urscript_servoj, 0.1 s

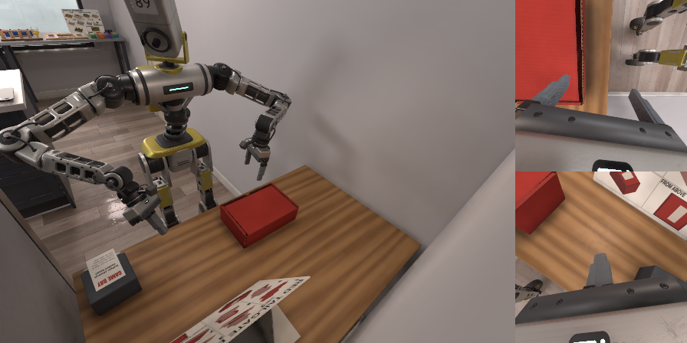R joints 41 70 -64 118 48 -42 8, 458 -245 928, 57 29 -77, 67 -71 23, 0. L joints 58 50 -66 115 77 -90 -42, 385 172 955, -3 -15 -99, -98 20 0, 108. Torso joints 483. Base. Camera 995 -349 1567, -59 53 -61, 62 78 8
servoj([0.7119, 1.2252, -1.1222, 2.0619, 0.8291, -0.7403, 0.1464]) # right
rq_move(255) # right
servoj([1.0144, 0.8808, -1.1572, 1.9999, 1.3507, -1.5646, -0.7371]) # left
rq_move(5) # left
set_torso([0.483])
set_base([0.000, 0.000, 0.0000])

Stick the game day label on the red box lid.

servoj([0.6877, 1.2551, -1.1224, 2.0908, 0.7617, -0.7264, 0.1622]) # right
servoj([1.0141, 0.8813, -1.1571, 2.0017, 1.3504, -1.5648, -0.7360]) # left
set_base([0.000, 0.000, 0.0001])
